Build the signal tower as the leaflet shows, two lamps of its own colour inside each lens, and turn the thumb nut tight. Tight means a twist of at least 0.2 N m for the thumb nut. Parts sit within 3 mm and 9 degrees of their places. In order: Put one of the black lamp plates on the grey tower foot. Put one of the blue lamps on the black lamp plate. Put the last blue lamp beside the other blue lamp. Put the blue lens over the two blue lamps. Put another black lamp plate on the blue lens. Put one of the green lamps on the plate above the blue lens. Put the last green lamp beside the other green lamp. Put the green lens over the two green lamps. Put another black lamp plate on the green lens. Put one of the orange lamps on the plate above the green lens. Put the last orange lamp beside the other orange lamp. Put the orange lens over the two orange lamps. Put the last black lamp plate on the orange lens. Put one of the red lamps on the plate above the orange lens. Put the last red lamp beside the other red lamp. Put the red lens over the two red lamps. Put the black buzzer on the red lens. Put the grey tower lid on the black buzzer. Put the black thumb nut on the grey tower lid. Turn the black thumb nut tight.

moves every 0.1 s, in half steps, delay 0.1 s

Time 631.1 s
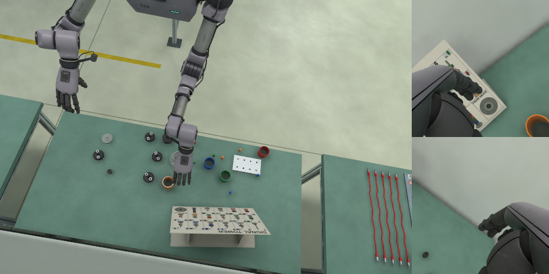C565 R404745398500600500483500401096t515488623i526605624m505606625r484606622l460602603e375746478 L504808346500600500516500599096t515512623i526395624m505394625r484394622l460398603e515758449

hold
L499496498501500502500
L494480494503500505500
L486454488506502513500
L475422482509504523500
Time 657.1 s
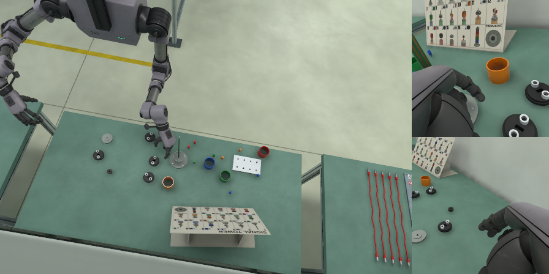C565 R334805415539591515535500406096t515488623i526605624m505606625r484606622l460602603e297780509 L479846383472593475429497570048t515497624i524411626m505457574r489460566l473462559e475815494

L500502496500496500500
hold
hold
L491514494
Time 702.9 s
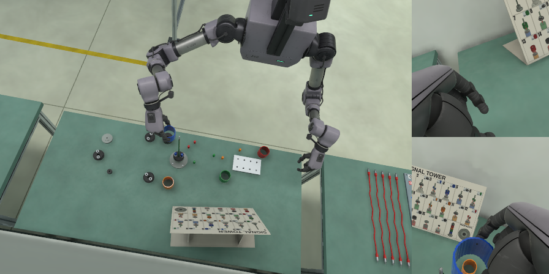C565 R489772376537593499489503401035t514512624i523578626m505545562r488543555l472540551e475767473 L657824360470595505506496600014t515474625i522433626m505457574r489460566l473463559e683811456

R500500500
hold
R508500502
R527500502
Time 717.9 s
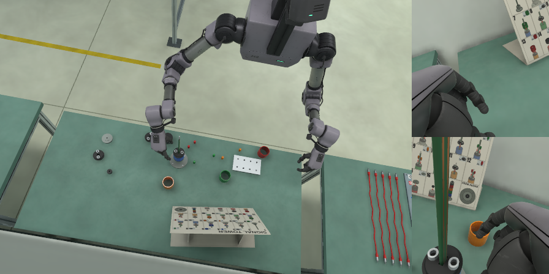C565 R488827378538593497483504401050t515502624i524590626m505544573r489541564l473537558e493793482 L657824360470595505506496600014t515474625i522433626m505457574r489460566l473463559e683811456

Rm500500501r500499502
hold
hold
hold
R502500515t500502500i500498500
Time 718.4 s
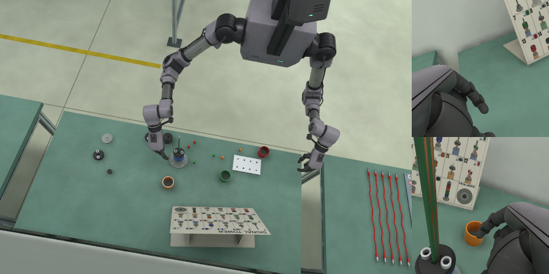C565 R487827378538593497483504401049t515503624i524590626m505544574r489540566l473537559e492792482 L657824360470595505506496600014t515474625i522433626m505457574r489460566l473463559e683811456

R505496535499500503500t500505500i500495500
R508492563500500507500t499509500i499492500
R518490583500500507500t500511500i499490500
R536494586498500508500t500511500i499489500
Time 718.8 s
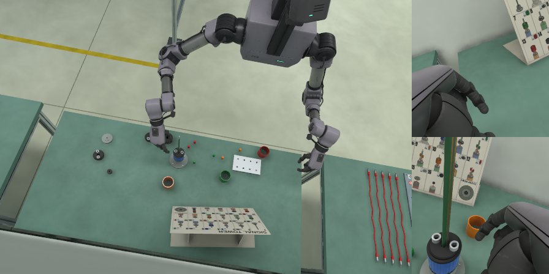C565 R489826390533594497483503402036t515511624i524581626m505544574r489540566l473537559e483781497 L657824360470595506506496600014t515474625i522433626m505457574r489460566l473463559e683811456

R556502576498498508500t500510500i499489500
R578514544500498507500t500508500i499489500
R592526509499498505500t500507500i500495500
R596530481t500498500
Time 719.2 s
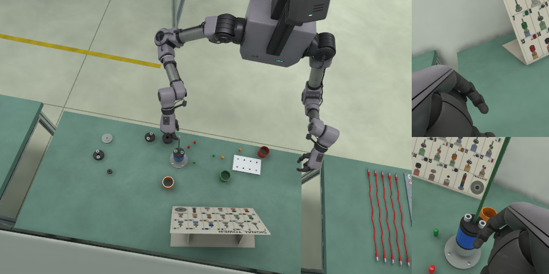C565 R504828400527596496484500401019t515522624i522569626m505544574r489540566l473537559e489785508 L657825360470595506506496600014t515474625i522433626m505457574r489460566l473463559e683811456

R587530470499498503500t500504499i499492498m500500499r500500499
R565522472t500501500i500498500m500500501r500500501
R543516483501500502500m500500501r500500501
R519508493501500502500t501507499i500495499m500500499r500500499l500500499
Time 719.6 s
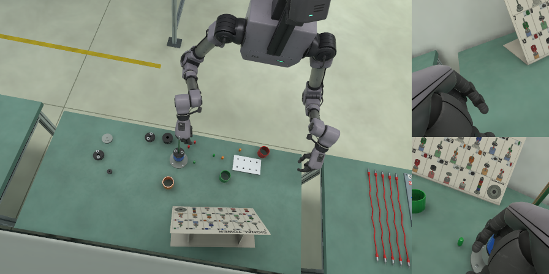C565 R519833395526596495484500401016t515524624i522566625m505544575r489540566l473537559e518807500 L658824360470595505506496600014t515474625i522433626m505457574r489460566l473463559e683811456

Rt500501500i500501500m500500499r500500499l500500501
Rt500501500r500501500l500500501
Rm500500501r500500501
hold
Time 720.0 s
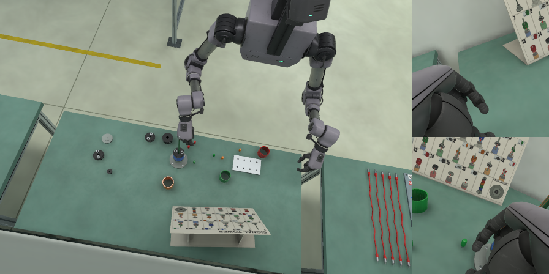C565 R519834395526597496484500401014t515526624i522566625m505544574r489540566l473537560e520808499 L657824360470595505506496600014t515474625i522433626m505457574r489460566l473463559e683811456

B494508499
B485520499
B477530498
B475533498
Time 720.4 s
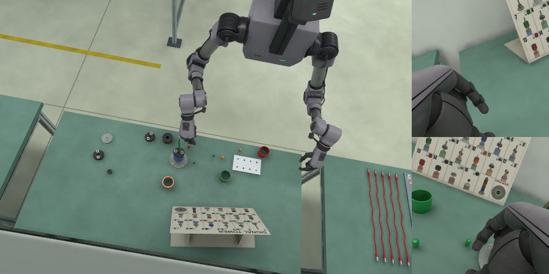C565 R526834399526597496484500401014t515526624i522567625m505544574r489540566l473537560e528808504 L665824364470595506506496600014t515474625i522433626m505457574r489460566l473463559e691811460

B479528498
B489515499
hold
hold
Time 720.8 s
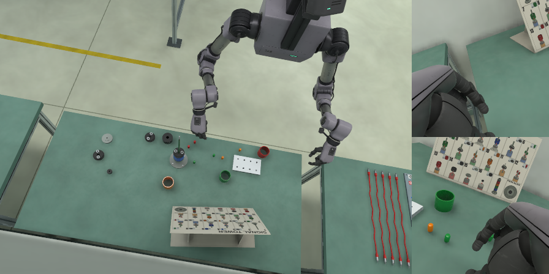C565 R535834404526597496484500401014t515526624i522567625m505544574r489540566l473537560e537808509 L674824369470595506507496600014t515474625i522433626m505457574r489460566l473463559e700811464

hold
hold
hold
hold
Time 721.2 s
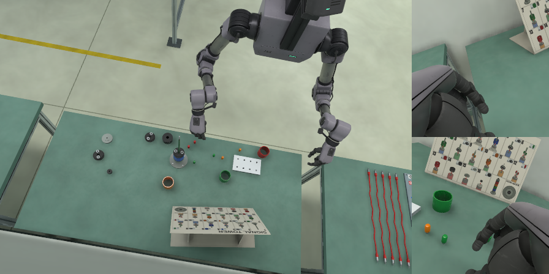C565 R535834404526597496484500401014t515526624i522567625m505544574r489540566l473537560e536808508 L673824368470595506507496600014t515474625i522433626m505457574r489460566l473463559e699811464

R500508488501502495500
R503516475501504486500
R508528455502508476500
R510538443502510468500
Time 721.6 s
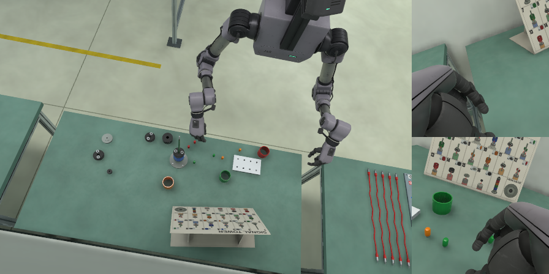C565 R535836400533594496482502402014t515526624i522567625m505544574r489540566l473537560e536809506 L673824368470595506507496600014t515474625i522433626m505457574r489460566l473463559e699811464

R510544435503510466500
R508544437503510466500
R508534451502510473500
R506520468501506483500
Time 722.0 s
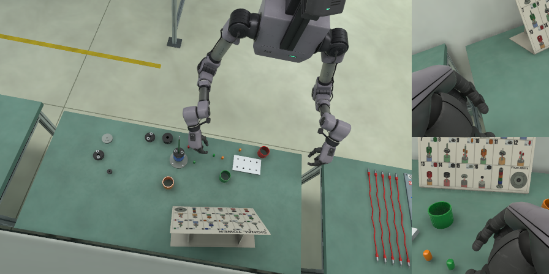C565 R538845387555584495476510403014t515526624i522567625m505544574r489540566l473537560e538810493 L673824368470595506507496600014t515474625i522433626m505457574r489460566l473463559e699811464

R502512485
R500504496499502498500
R500500500
hold
